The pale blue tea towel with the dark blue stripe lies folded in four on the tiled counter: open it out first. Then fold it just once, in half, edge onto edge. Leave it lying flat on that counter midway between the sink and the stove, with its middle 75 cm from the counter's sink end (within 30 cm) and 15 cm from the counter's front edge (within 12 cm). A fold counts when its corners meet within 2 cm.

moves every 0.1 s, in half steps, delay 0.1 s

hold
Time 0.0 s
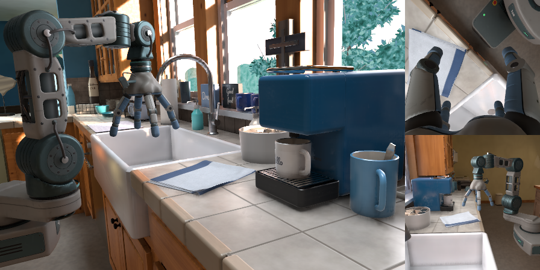C510 R456534492500600500455500589160t500407658i593500658m500593658r407500658e412474435

Ri503500499r497500499
Ri511500495r489500495
Ri518500490r482500490
Ri521500487r479500487
hold
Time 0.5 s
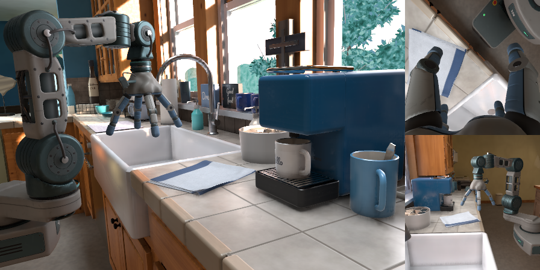C510 R456534492500600500455500589160t500407658i606500651m500593658r394500651e412474435

Ri512500491r488500491
Ri509500493r491500493
Ri507500494r493500494
Rt500501500m500499500
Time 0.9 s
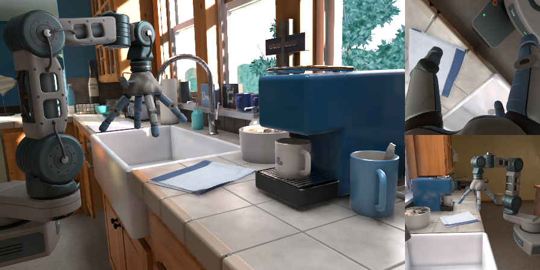C510 R456534492500600500455500589160t500407658i622500640m500593658r378500640e412474435

R510500498500508500500t500512500m500488500
R524502496502520498500
R540504492502536498500t500511499m500489499
R554506488502550496500t500511499m500490499
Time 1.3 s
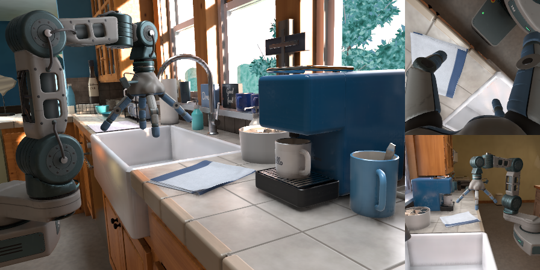C510 R459535491501600501464500593145t500418658i624500638m500583658r376500638e412474436

R566510486504558496500t500512500m500489500
R572512486504562496500t500512500m500488500
R574518486504566496500t500513500m500488500
R574526488502566496500t500512500m500488500
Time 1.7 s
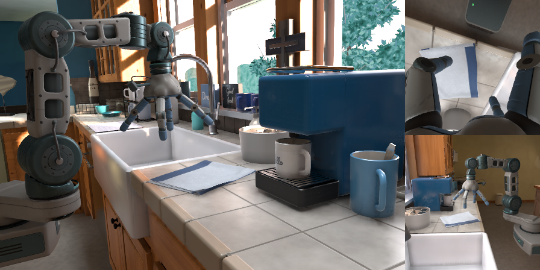C510 R474537488503600502508498600118t500433657i624500638m500570658r376500638e416475439

R570540486500560500500t500511500m500488500
R566552488500552502500t500505500m500495500
R558560490500544504500t500503500m500495500
R548562492500536504500t500502500
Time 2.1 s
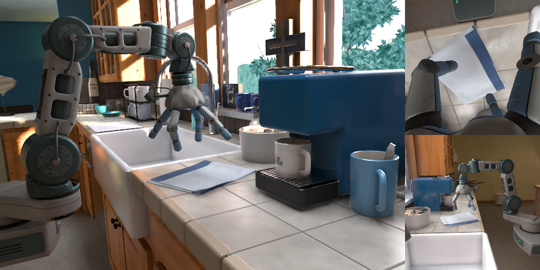C510 R488546485503600501549498587095t500444657i624500638m500559658r376500638e425476445

R536554492500528504500t500505500i497500503m500493500r503500503
R528542494500520502500t500502500i500500501m500498500r500500501
R516524498500512500500t500499500m500499500
R506510500i501500499r499500499
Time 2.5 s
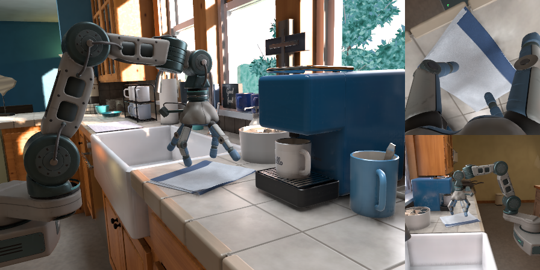C510 R496557484500600500565500576088t500448657i623500639m500554658r377500639e434479448

hold
R500498498500500500500
R500498500
hold
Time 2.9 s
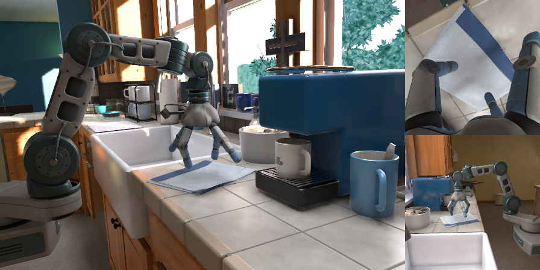C510 R496557484500600500566500575090t500446657i624500638m500554658r376500638e434480448

R500512500
R500528500
R500536500
R500532500
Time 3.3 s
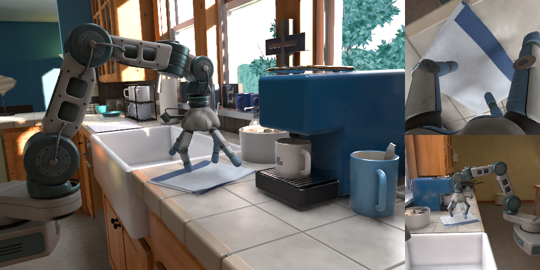C510 R496562484500600500566500575090t500446657i624500638m500554658r376500638e435480449

R498524500
R500518500
R500514500
R500514500
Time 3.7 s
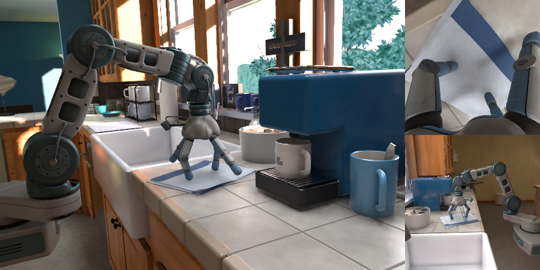C510 R496566484500600500566500575090t500446657i624500638m500554658r376500638e436481449

R500510500
hold
hold
R498508498500498500500
R494508492500486500500
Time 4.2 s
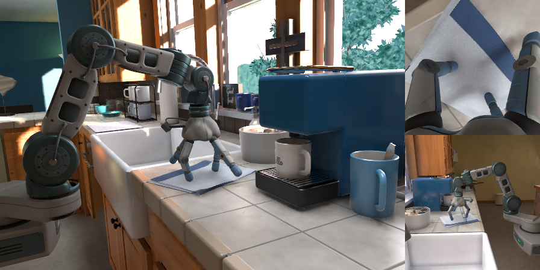C510 R496567484500600500566500576090t500446657i624500638m500554657r376500638e436481449

R492506486500472500500
R488506480500462500500
R486506476500456500500t500498501
R484504476500454502500
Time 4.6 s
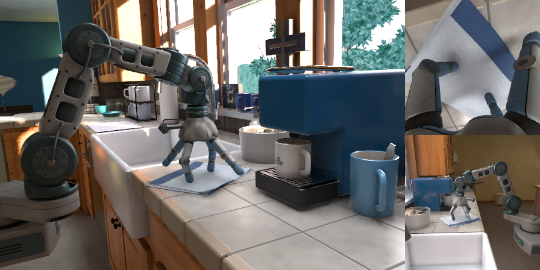C510 R494567481501600500548500588089t500447657i624500638m500555657r376500638e435480447

R486506476500454502500m500499500
R486506476500452500500e488500474
R484506474500452500500
R486506474500454500500t500497500
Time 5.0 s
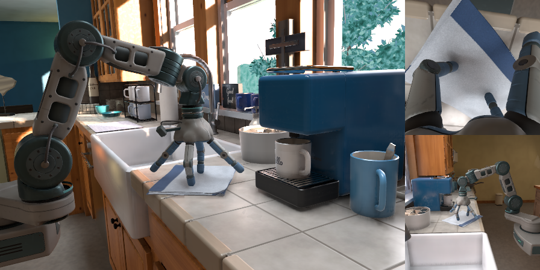C510 R491567476501600500516500599090t500446658i624500638m500555657r376500638e432479443

R486506478500454502500m500499500
R484506476500454502500
R484506474500454500500
R486506474500454500500
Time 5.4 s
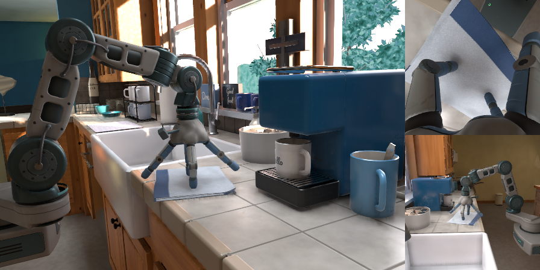C510 R488567471500600500482500598090t500445657i624500638m500554657r376500638e429478439

R486504476500454502500m500500501
R488506480500460502500
R490506484500468500500
R494506490500482500500
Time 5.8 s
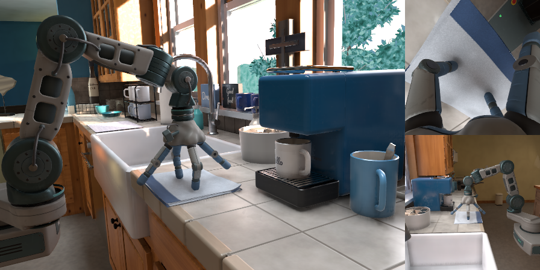C510 R485567467500600500453500588090t500445657i624500638m500554658r376500638e426478435

hold
R498506498
Rm500501500
R498502498t500505500m500494500
R500482498t500512500m500488500
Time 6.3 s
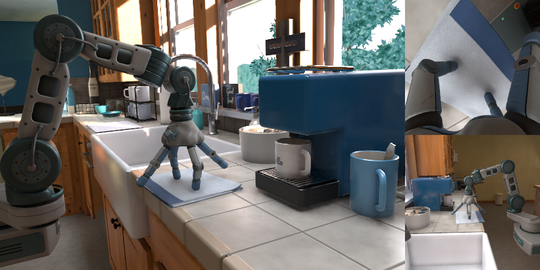C510 R485567466501600501449500586090t500445657i624500638m500554658r376500638e424477434

R504462496500506502500t500512500m500488500
R524456490502534500500t500512500m500487500
R544464484504562498500t500512500m500487500
R556478480506578498500t500512500m500487500
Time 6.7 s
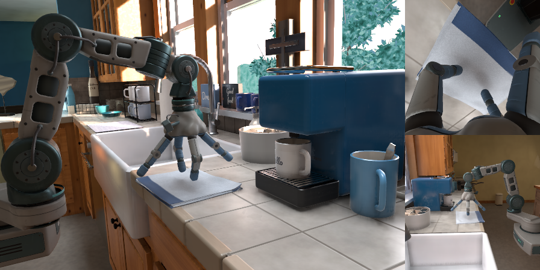C510 R490559464501600502471499596057t500462658i624500638m500538658r376500638e425477434

R558488478506582500500t500512500m500489500
R558492478506582500500t500503499i499500501m500494498r501500501
R558492478506582498500t500504500i500500499m500496500r500500499
R556492478506582496500t500503499i499500500m500495498r501500500
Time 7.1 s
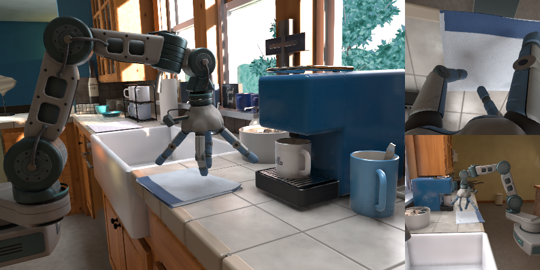C510 R501557460503600505524495597038t500471657i624500639m500528657r376500639e431478435

R556494478506582498500t500503500i501500499m500499500r499500499e530512498
R556500478506582498500t500502499i500500501m500497499r500500501e534516498
R552510478506576498500t500499501i501500500m500502501r499500500
R536530488504552498500t500502499i498500502m500497499r502500502
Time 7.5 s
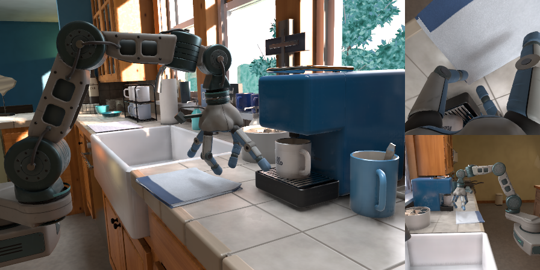C510 R513556455507600506575491566032t500474657i624500638m500525656r376500638e438481435

R518544496502526498500t500503499i495500504m500496498r505500504
R506538498t500500501i500500499m500501501r500500499
R500524500t500498501i502500498r498500498
R498518500
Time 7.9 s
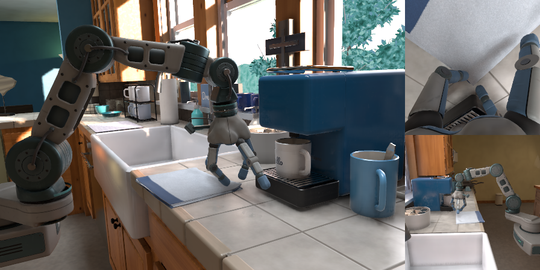C510 R517563454509599506585489551030t500475657i622500640m500524656r378500640e442483436

R500514500
R500508500
hold
hold
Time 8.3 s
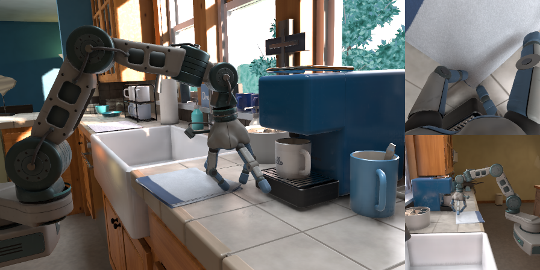C510 R516566454509599505585489551033t500474657i624500638m500526658r376500638e442483436

R498502500t500504501m500495500
R496502498
R496502498t500504501m500495500
R496502498t500505500m500495500
R496502496t500505500m500495500
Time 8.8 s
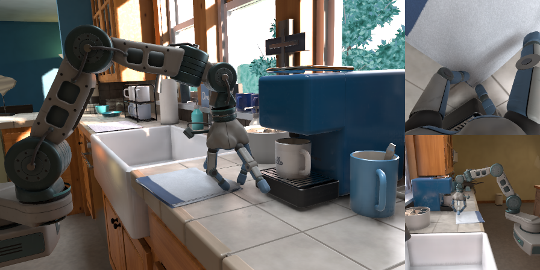C510 R516566454509599505585489551024t500478658i624500638m500521658r376500638e441483435

R494502496t500505500m500495500
R494500498t500505500m500494500
R496500498t500505500m500494500
R496500498t500505500m500494500
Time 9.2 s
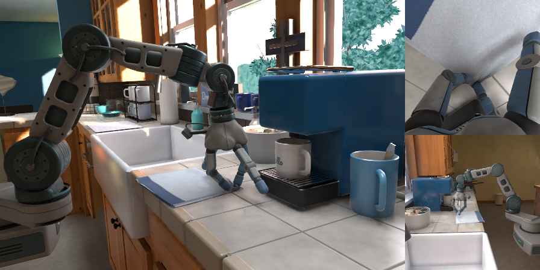C510 R515566453509599505585489551012t500485657i624500638m500516658r376500638e440483435

R496500496t500505500m500494499
R494500496t500505500m500493499
R494500498t500505500m500494499
R496500498t500506500m500494500
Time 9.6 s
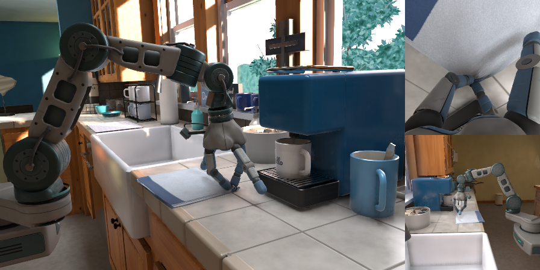C510 R514566453510599506585489551000t500491658i624500638m500510658r376500638e439482434

R496500498t500507499m500493499
Rt500505498m500493497
R498500498t500508496i495500504m500487494r505500504
Ri493500506m500486493r507500506
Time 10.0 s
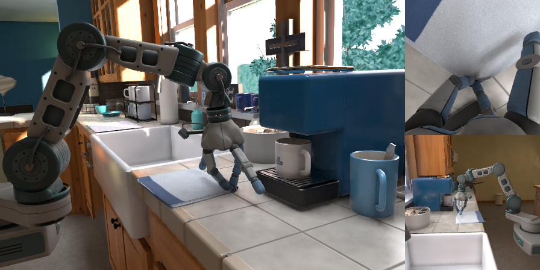C510 R513565452510599506585489551000t500493659i624500638m500510661r376500638e439482434

Rt500508496
Ri494500505r506500505
Ri493500505r507500505
Ri493500505r507500505
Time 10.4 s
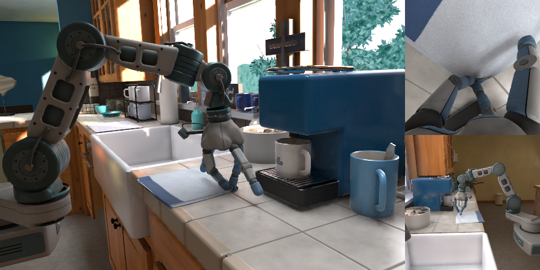C510 R513565452509599506585489551000t500493659i616500644m500510660r384500644e438482434

R500498502i493500505r507500505
R498482504i494500504r506500504
R498464508
R496458508
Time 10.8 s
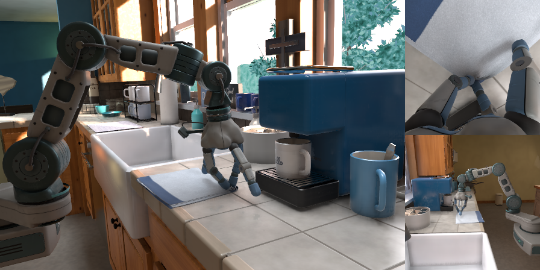C510 R513564452509599506585489551000t500493659i609500650m500510660r391500650e438481434

R496464508
R498478504
hold
Rt500501499i501500500m500497498r499500500
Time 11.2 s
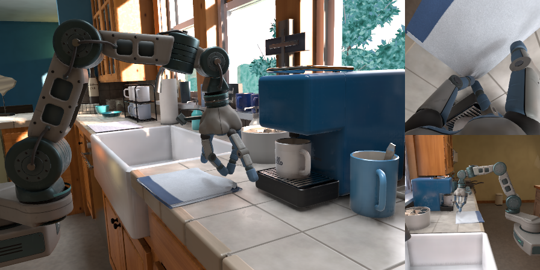C510 R512557454510599506585489551000t500494659i607500651m500508660r393500651e436480435

R500500500t500500499i507500495r493500495
Ri511500492r489500492
Ri512500491r488500491
Rt500502499i509500493m500496498r491500493
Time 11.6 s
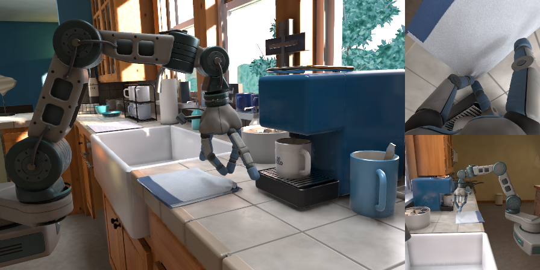C510 R512557454509599506585489551000t500493659i615500645m500509659r385500645e436480435

Ri506500495r494500495
hold
hold
Ri501500499
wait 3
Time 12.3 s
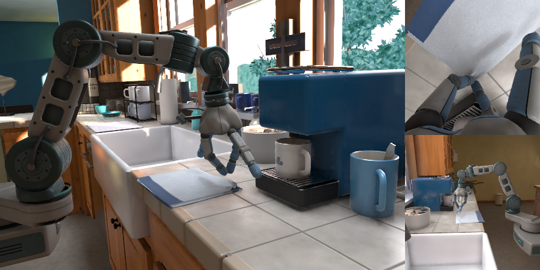C510 R512557454509599506585489551000t500493659i623500639m500509659r377500639e436480435

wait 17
R504502500500500502500
R506502500498500504500t500499499m500499498
R510504500496500506500t500489501i501500499m500508499r499500499
R510506502496500506500t500489498m500518500
R510512500496500506500t500485499m500517499r499500499
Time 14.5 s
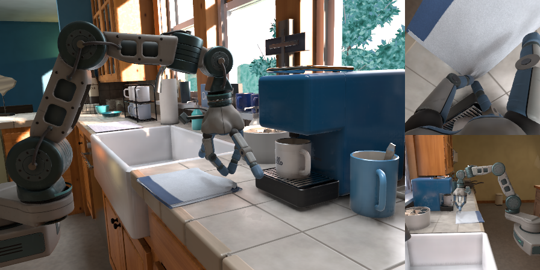C510 R513557454507600504585492551001t500490658i623500639m500510658r377500639e439481436

R512514500496500506500t500489499m500511499
R510516500
R508518500498500504500
R504518500498500502500
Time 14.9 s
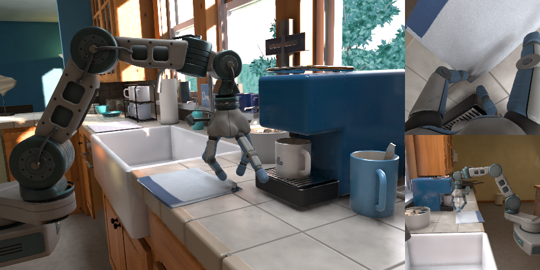C510 R515560454502600502586497551032t500474657i624500638m500526658r376500638e444484438

R502520500
R500520500
R500516500
R500512500
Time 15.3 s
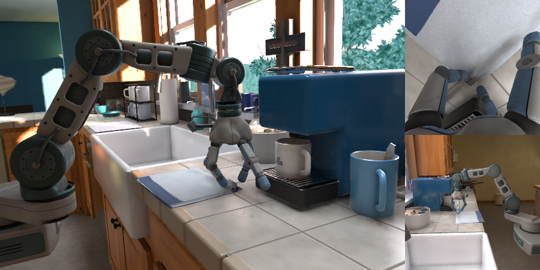C510 R516564454501600501586498551034t500474657i624500638m500526658r376500638e445485438

R500508500
hold
hold
hold
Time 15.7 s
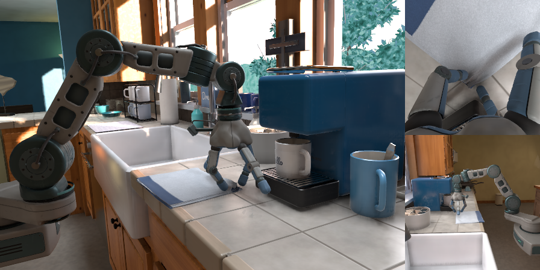C510 R516566454502600501586498551034t500474657i624500638m500526658r376500638e446485439

Rt500505500m500495500
hold
Rt500505500m500495500
Rt500505500m500495500
Rt500505500m500495500
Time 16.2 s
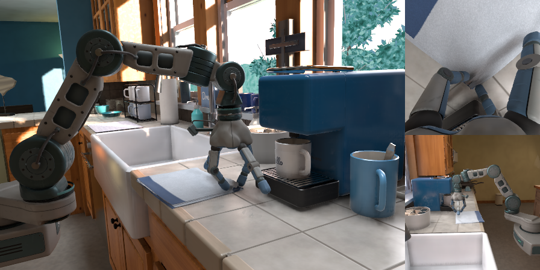C510 R516566454502600501586498551024t500479658i624500638m500521658r376500638e446485439

Rt500505500m500495500
Rt500505500m500495500
Rt500505500m500495500
Rt500506500m500495500
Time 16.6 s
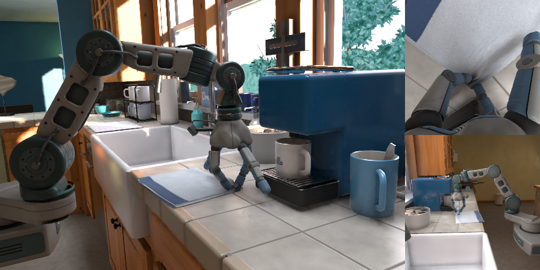C510 R516566454502600501586498551012t500485658i624500638m500516658r376500638e446485439

Rt500506500m500494500
Rt500506500m500494500
Rt500506500m500494500
Rt500507499m500493499
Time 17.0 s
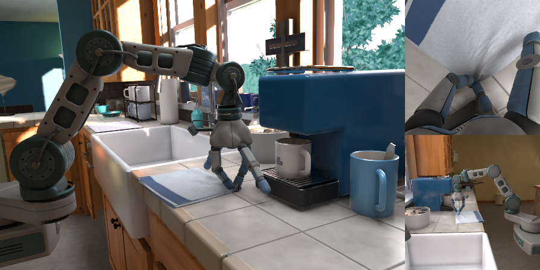C510 R516566454502600501586498551001t500491659i624500638m500511659r376500638e446485439

Rt500505498m500496498
Rt500508496i498500502m500490495r502500502
Rt500509495i495500505m500488494r506500505
Ri493500506r507500506
R498502500i493500505r507500505
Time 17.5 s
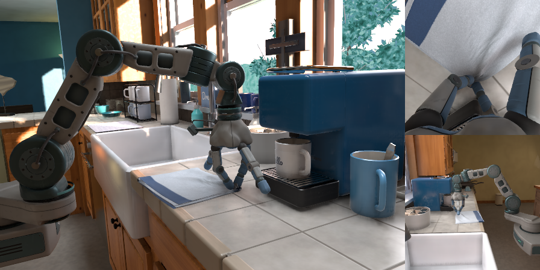C510 R516566454502600501586498551000t500492659i622500640m500511660r378500640e446485439

Ri494500505r507500505
Ri493500505r507500505
Ri493500505
Ri496500502r505500503
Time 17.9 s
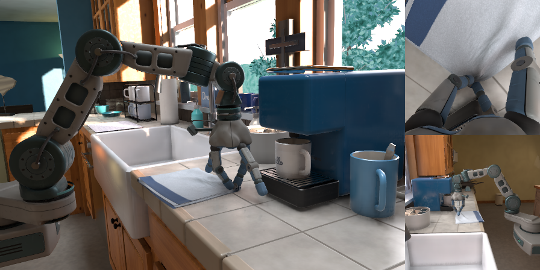C510 R516566454502600501586498551000t500492659i614500646m500511660r387500646e446485438

R498500498i496500502r505500503
Ri497500502
hold
hold
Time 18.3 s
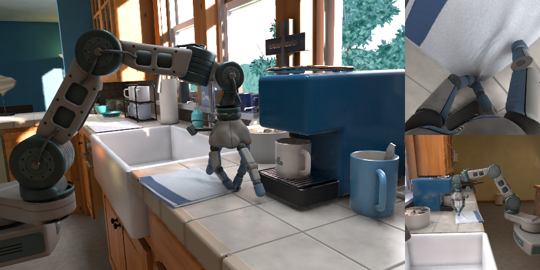C510 R515566453502600501586498551000t500492659i608500650m500511660r392500650e445485438

hold
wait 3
R496482504
R496462506
R496454508
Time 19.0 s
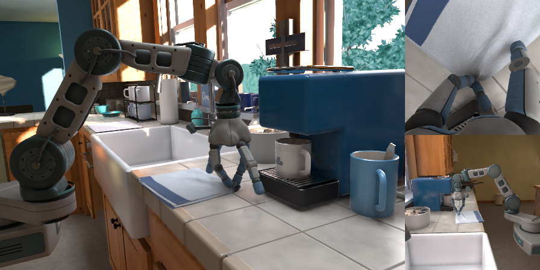C510 R515563454502600501586498551000t500492659i607500651m500511660r393500650e445485438

R496460508
R498476506
hold
hold
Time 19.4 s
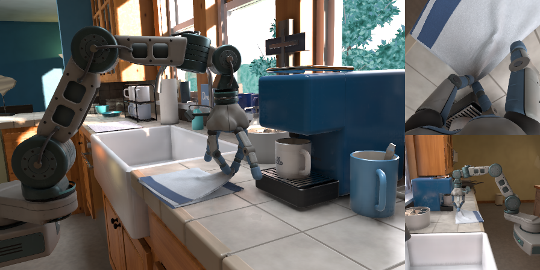C510 R514556455502600501586498552000t500492659i607500651m500511660r393500650e443483439

hold
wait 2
R496480506500500498500
R490458516500500496500
R482434528500500492500
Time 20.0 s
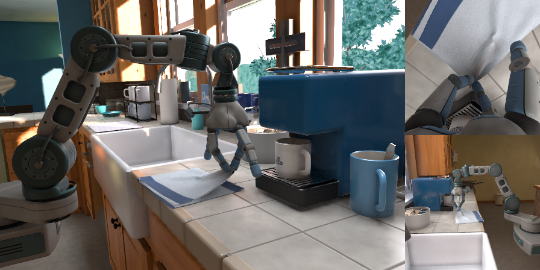C510 R513552457503600501586497551000t500492659i607500651m500511660r393500650e441482440

R478418536500500490500
R472414548502500486500
R466418556502500482500
R462424564504500480500
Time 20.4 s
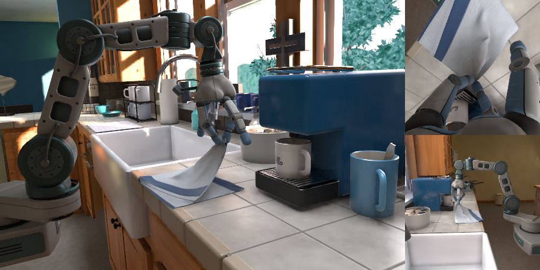C510 R509537465512599502585489551000t500492659i607500651m500511660r393500650e434479442

R458432572506500482500
R454444578506500486500
R452454582508500488500
R450464588508498492500e474496524
